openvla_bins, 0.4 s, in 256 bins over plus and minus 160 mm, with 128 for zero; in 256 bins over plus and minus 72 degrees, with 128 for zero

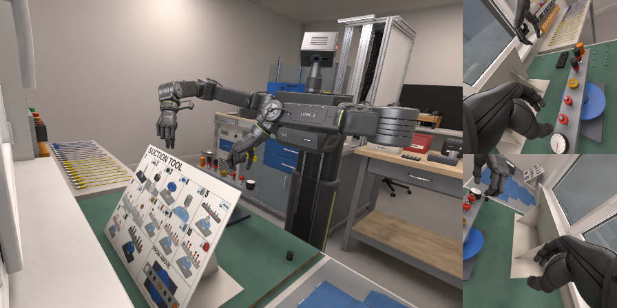R -213 -35 847, -8 96 27, 13 28 -95, 26, tips 13 20 105, 20 59 106, 5 59 105, -8 34 55, -18 32 50. L 32 41 783, -3 94 35, 100 0 8, 30, tips 13 -18 105, 20 -61 105, 6 -61 105, -8 -34 55, -18 -33 50. Base. Camera 1273, 8 -96 -27

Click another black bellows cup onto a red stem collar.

128 128 128 128 128 128 82 128 128 128 128 128 128 128 128 128 128 128 128 128 128 128 175 169 93 123 123 124 97 128 128 128 128 128 128 128 128 128 128 128 128 128 128 128 128 128 128
